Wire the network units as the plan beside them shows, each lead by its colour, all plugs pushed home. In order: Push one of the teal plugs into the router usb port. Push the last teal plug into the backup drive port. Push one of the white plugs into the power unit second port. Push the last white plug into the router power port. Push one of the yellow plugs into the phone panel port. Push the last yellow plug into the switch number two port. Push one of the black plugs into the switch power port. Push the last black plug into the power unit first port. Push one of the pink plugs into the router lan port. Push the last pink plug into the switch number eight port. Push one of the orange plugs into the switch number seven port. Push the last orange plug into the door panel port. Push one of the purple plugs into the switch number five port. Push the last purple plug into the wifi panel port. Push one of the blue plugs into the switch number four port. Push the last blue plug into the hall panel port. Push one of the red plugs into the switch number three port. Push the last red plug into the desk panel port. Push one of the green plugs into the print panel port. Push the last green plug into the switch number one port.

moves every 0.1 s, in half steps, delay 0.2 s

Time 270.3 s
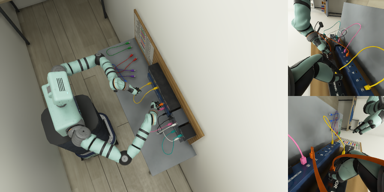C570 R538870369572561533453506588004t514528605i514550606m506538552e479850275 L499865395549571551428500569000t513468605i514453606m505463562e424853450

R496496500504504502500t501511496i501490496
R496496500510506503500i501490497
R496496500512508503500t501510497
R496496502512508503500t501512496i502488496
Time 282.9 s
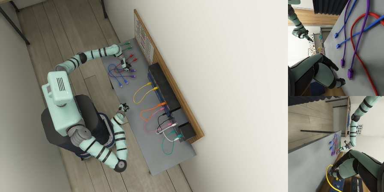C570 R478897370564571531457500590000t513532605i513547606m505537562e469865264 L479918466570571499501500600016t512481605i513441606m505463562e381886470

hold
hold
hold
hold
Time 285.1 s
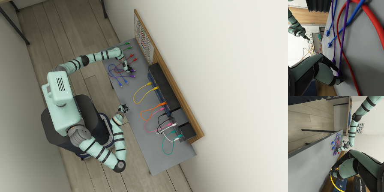C570 R477898370564571530457500590000t513532605i513547606m505537562e469866264 L482928466570571500500500600005t512474605i513448606m505463562e385889466

R498498500 Lt502486495i503514494m500500498
Lt502482493i503518492m500500497
Lt501489496i502512496
Lt501489496i502511496m500500497
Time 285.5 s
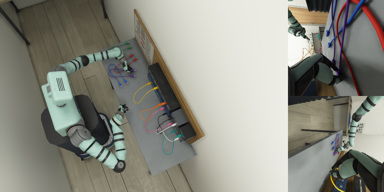C570 R477898370564571530457500590000t513532605i513547606m505537562e469866264 L482928466570571500500500600002t513472605i513450605m505463560e385889466

hold
Lt501488496i502512496m500500497
hold
hold
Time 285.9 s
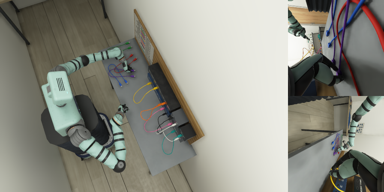C570 R477898370564571530457500590000t513532605i513547606m505537562e469866264 L482928466570571500500500600003t513472604i513450605m505463557e385889466

L498476498m500500498
L496454498
L488434501500498500500
L480420500500496500500m500500498
L472414499500494500500t502485495i503514495
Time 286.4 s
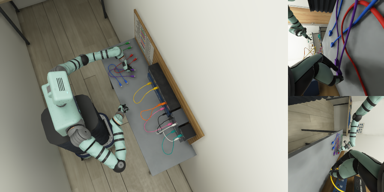C570 R477898370564571530457500590000t513532605i513547606m505537562e469866264 L481921466570571500500500600003t513472604i513450605m505463555e383886469

L470414501500494498500t502483494i503517493m500499498
L464416502498492498500t502480492i503519491
L458420502498490500500t503478491i503522490
L454422501500490500500t504476489i504524488
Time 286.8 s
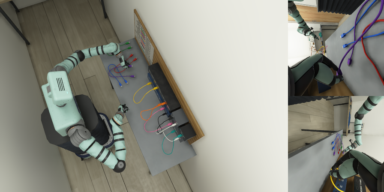C570 R477898370564571530457500590000t513532605i513547606m505537562e469866264 L475903466570571504495499600003t513472604i514450605m505462553e374881476

L454424501500488500500t504474488
L454422501498488500500i505524488
L458420500498488500500
L466420500498488500500
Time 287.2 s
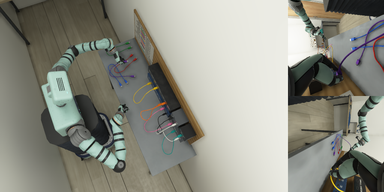C570 R477898370564571530457500590000t513532605i513547606m505537562e469866264 L465887467570571511485499599002t513471604i513450605m505462553e363872482

L476420498500490500500
L486420497500492498500
L494420497498492500500t503478491i504522490
L498418496498492500500t502486495i502514495
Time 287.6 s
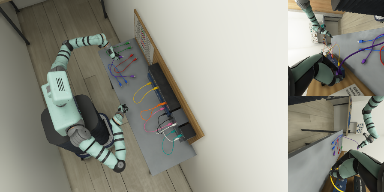C570 R477898370564571530457500590000t513532605i513547606m505537562e469866264 L459870467568571517477499597002t513471604i513450605m505462553e358862486

L498418496500492500500t502489496i502511496
L500418498500494500500
L500418498500494498500
L500420498500492498500
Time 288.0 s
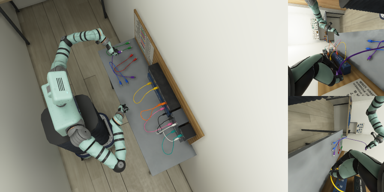C570 R477898370564571530457500590000t513532605i513547606m505537562e469866264 L458853467567571521471500596003t513472604i513449605m505462553e361851488

L498420496500492500500
L498420496500494500500
L498420498500494498500
L498420500500492498500t501487496i502514495
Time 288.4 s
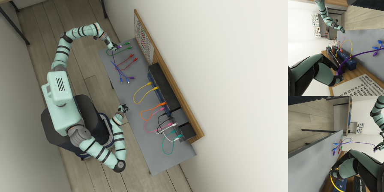C570 R477898370564571530457500590000t513532605i513547606m505537562e469866264 L459835467566571524466500594003t513472604i514449605m505462553e364840488

L498420498502492500500t501489497i501512496
L498428498502494500500t501486496i502515495
L496438498500494500500t502483494i503517493
L496462498t502480493i503519492
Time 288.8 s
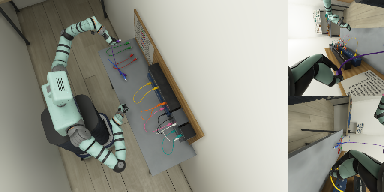C570 R477898370564571530457500590000t513532605i513547606m505537562e469866264 L459819467564571528461499592003t513472604i513450605m505462553e369831487

Lt503478491i504522490
Lt503476489i504524488
Lt503475488
Li504525488
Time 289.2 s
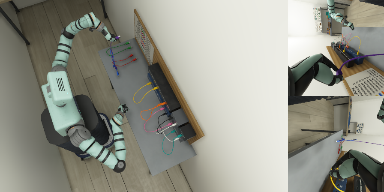C570 R477898370564571530457500590000t513532605i513547606m505537562e469866264 L458812467564571529459500591003t513472604i513450605m505462553e370828486

Lt503476489i504525487
hold
hold
hold
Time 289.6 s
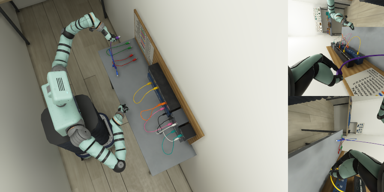C570 R477898370564571530457500590000t513532605i513547606m505537562e469866264 L458812467564571529459500591002t513471604i513450605m505462553e370828486

hold
hold
hold
hold
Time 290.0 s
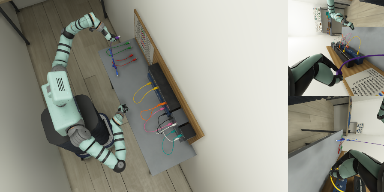C570 R477898370564571530457500590000t513532605i513547606m505537562e469866264 L458812467564571529459500591002t513471604i513450605m505462553e370828486

hold
hold
hold
hold
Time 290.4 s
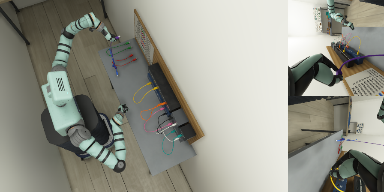C570 R477898370564571530457500590000t513532605i513547606m505537562e469866264 L458812467564571529459500591002t513471604i513450605m505462553e370828486

L493480515
L489462533
L486454544
L487452546
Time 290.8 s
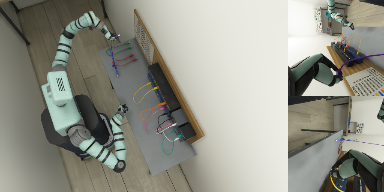C570 R477898370564571530457500590000t513532605i513547606m505537562e469866264 L458809471564571529459500591002t513471604i513450605m505462553e370826486

L488450541
L490446537
L491446531
L491448527
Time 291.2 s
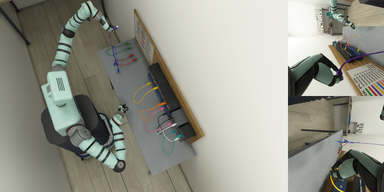C570 R477898370564571530457500590000t513532605i513547606m505537562e469866264 L455798481564571528459500591002t513471604i513450605m505462553e374820484

L493448525
L494446523
L496448521
L496448521
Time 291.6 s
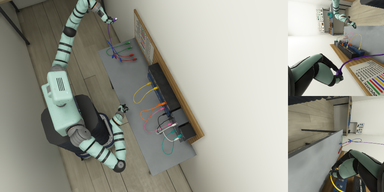C570 R477898370564571530457500590000t513532605i513547606m505537562e469866264 L454787487564571528459500591002t513471604i513450605m505462553e379812480

L498446520
L498450516
L497468506
hold
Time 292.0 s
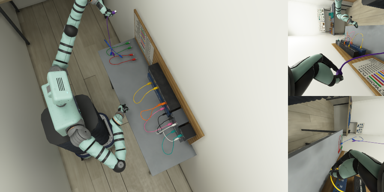C570 R477898370564571530457500590000t513532605i513547606m505537562e469866264 L454777492564571528459500591002t513471604i513450605m505462553e385800473

Lt503478491i504522490
Lt502486495i503515494
Lt501489497i502512496
hold
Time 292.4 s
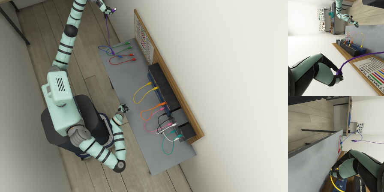C570 R477898370564571530457500590000t513532605i513547606m505537562e469866264 L454776492564571529459500591003t513471604i514450605m505462553e386799472

hold
Lt502488496
hold
hold
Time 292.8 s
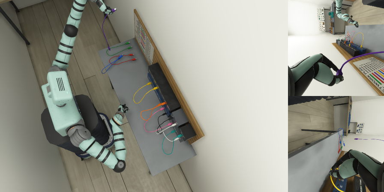C570 R477898370564571530457500590000t513532605i513547606m505537562e469866264 L454776492564571529459500591004t513472605i513450605m505462553e386799472

hold
L498496496
hold
hold
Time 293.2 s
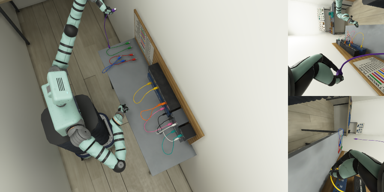C570 R477898370564571530457500590000t513532605i513547606m505537562e469866264 L454776492564571529459500591003t513472604i513450605m505462553e386799472

hold
hold
hold
hold
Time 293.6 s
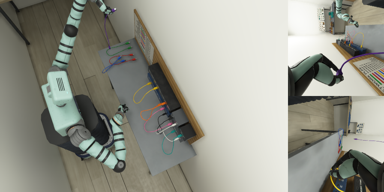C570 R477898370564571530457500590000t513532605i513547606m505537562e469866264 L454776492564571529459500591003t513472604i513450605m505462553e386799472

hold
hold
hold
hold
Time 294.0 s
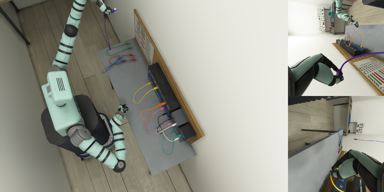C570 R477898370564571530457500590000t513532605i513547606m505537562e469866264 L454776492564571529459500591003t513472604i513450605m505462553e386799472

hold
hold
hold
hold
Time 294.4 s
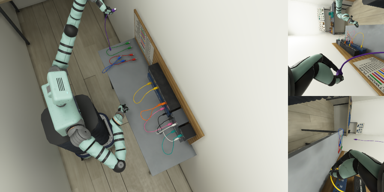C570 R477898370564571530457500590000t513532605i513547606m505537562e469866264 L454776492564571529459500591003t513472604i513450605m505462553e386799472

hold
hold
hold
hold
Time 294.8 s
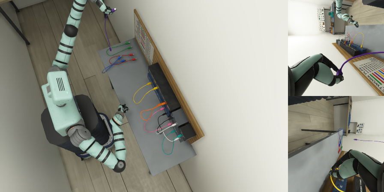C570 R477898370564571530457500590000t513532605i513547606m505537562e469866264 L454776492564571529459500591003t513472604i513450605m505462553e386799472

hold
hold
L512510477
L526522455
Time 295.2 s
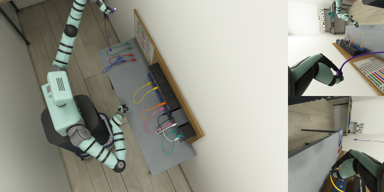C570 R477898370564571530457500590000t513532605i513547606m505537562e469866264 L454776492564571529459500591003t513472604i513450605m505462553e386799472

L538528444t500487496i502513495
L546530435t501484495i503516494
L547532431t501482493i503518492
L547532431t502479492i504521491
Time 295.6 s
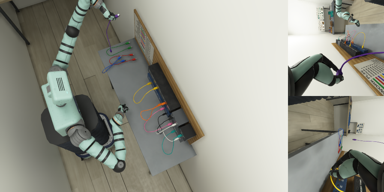C570 R477898370564571530457500590000t513532605i513547606m505537562e469866264 L462782481564571530458499591003t513472604i513450605m505462553e387807476

L545534431t503477490i504523489
L543536429t503475488i505525487
L541536427
L543536427t503475489
